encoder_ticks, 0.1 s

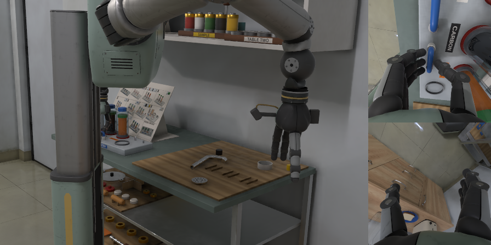R joints 116 53 -127 115 -70 7 59, 467 -300 281, 0 0 -100, 0 100 0, 126, tips 0 -75 145, 23 74 147, 0 74 147, -23 74 147. L joints -45 72 -104 44 59 15 -14, -217 726 68, -3 -5 -100, 66 75 -5, 17, tips 0 18 145, 23 -16 146, 0 -16 147, -23 -16 146. Torso joints 865. Base. Camera 263 -1301 614, -4 97 -23, 100 5 2
3368,2650,607,3360,1253,2133,2717,126,0,-75,145,23,74,147,0,74,147,-23,74,147,1536,2870,870,2543,2724,2218,1889,17,0,18,145,23,-16,146,0,-16,147,-23,-16,146,865,0,0,2048

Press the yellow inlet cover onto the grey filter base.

3368,2650,607,3360,1253,2133,2717,126,0,-75,145,23,74,147,0,74,147,-23,74,147,1537,2871,869,2545,2724,2217,1888,33,0,27,145,23,-24,146,0,-25,147,-23,-24,146,865,0,0,2048
